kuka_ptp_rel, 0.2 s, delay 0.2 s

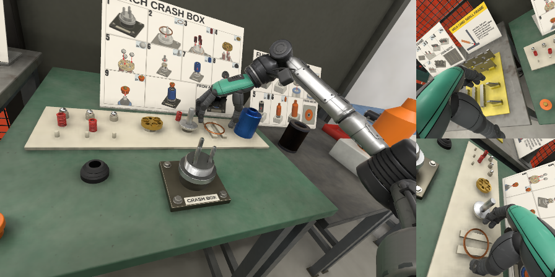R joints 120 79 -79 79 117 -84 -51, 570 -437 41, 0 0 -100, 59 81 0, 71, tips 15 4 124, 23 89 125, 6 90 125, -10 40 66, -21 39 59. L joints 148 33 -64 100 92 -115 66, 469 83 285, 0 0 -100, -100 0 0, 96, tips 15 12 123, 21 -106 124, 4 -106 125, -13 -107 122, -28 -104 102. Torso joints 62. Base. Head -42 14. Camera 253 -63 271, 56 -65 -51, -61 -74 27

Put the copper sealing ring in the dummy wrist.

R: PTP_REL {A1 -0.65, A2 0.49, A3 -0.14, A4 0.59, A5 0.15, A6 0.72, A7 -0.28}
R: GRIP(70.9)
